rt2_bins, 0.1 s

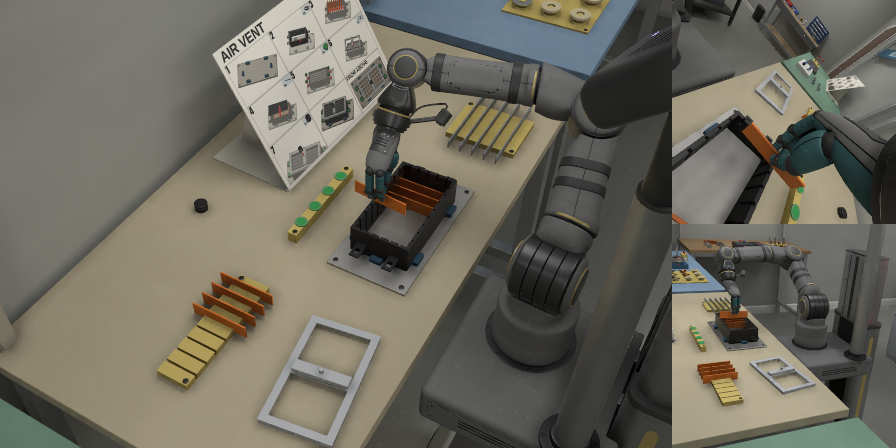R 376 -50 977, 1 3 -100, 0 100 3, 0, tips 13 32 104, 20 46 105, 6 44 106. Base. Camera -81 847 1922, 37 -60 -71, -86 -51 -2

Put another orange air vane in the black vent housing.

0 124 119 123 128 128 128 255 128 128 128 128 128 128 128 128 128 128 128 128
